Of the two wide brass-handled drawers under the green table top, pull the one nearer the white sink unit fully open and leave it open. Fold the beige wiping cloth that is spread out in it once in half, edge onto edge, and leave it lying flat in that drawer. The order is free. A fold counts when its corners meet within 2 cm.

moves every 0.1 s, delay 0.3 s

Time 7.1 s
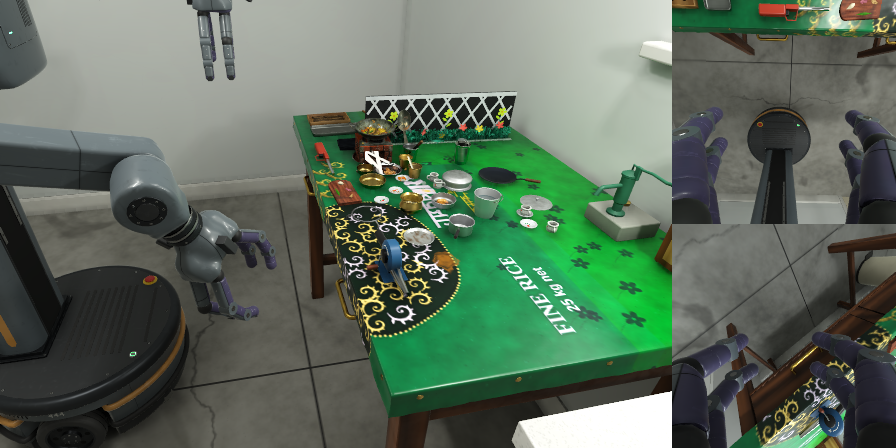C534 R463634398540585533529454584077t522447676i522543676m478543676r478457676e336541357 L435567514500600500519500402151t522588676i522412676m478412676r478588676e382515605

R509508507511513492500t500504499i500493498m500493498r500507498
R508509506510513492500t500513497i500479494m500479494r500521494e488523508
R508509507510513492500t500504499i500496499m500496499r500504499e485530512
R508509508510513492500t500512497i500490497m500490497r500510497e481541519
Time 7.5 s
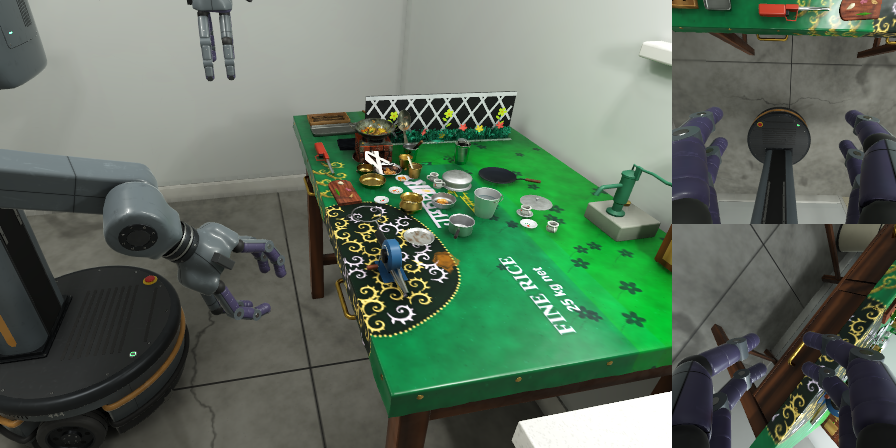C534 R468638401556575536538438569052t522462676i522534676m478534676r478467676e332547359 L435567514500600500519500402151t522588676i522412676m478412676r478588676e382515605

R509509508510513492500t500498501i500512503m500512503r500488503e479549527
R509509508511513493500e479552534
R509509508511513493500e480552541
R509510508510513492500t500498501e482550546
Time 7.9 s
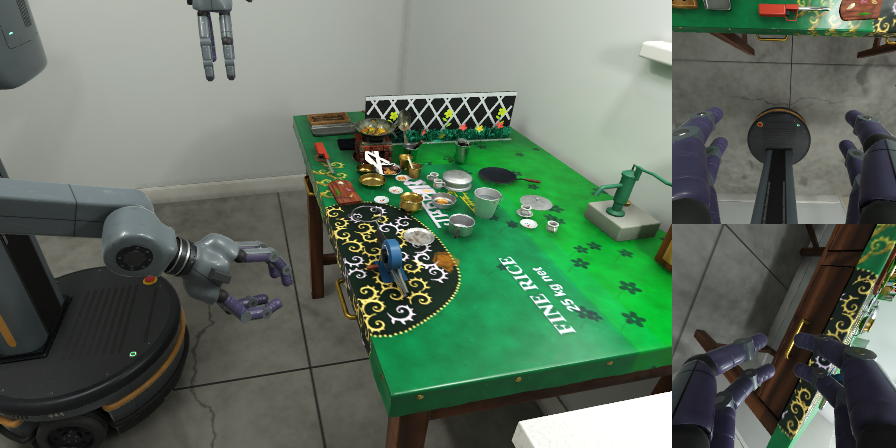C534 R472641404570562535542425551031t522471674i522522673m478522673r478478673e326560364 L435567514500600500519500402151t522588676i522412676m478412676r478588676e382515605

R509509508510513492500i500501500m500501500r500499500e486546549
R508509507510512493500e489542551
R508508507509512493500e492536551
R507508507508511494500e496528546
